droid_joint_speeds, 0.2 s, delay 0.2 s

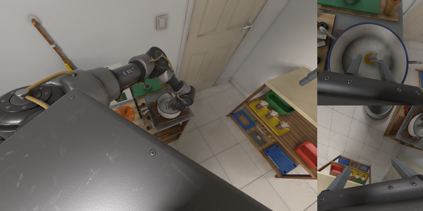R joints 131 25 -130 84 -74 38 142, 577 -291 536, 0 0 -100, 0 100 0, 110. L joints 74 4 -127 80 -71 -35 44, 529 198 94, 36 39 -85, 74 -67 1, 45. Torso joints 914. Base. Head 32 59. Camera 108 36 814, 43 27 -86, 53 -85 0

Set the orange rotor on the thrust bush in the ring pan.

[0.01, -0.01, 0.00, -0.01, -0.01, 0.01, -0.01, 0.00, 0.80, -0.06, -0.38, 0.89, 0.03, 0.52, 0.67, 0.59, -0.006, 0.000, 0.000, 0.00, 0.00, 0.00]
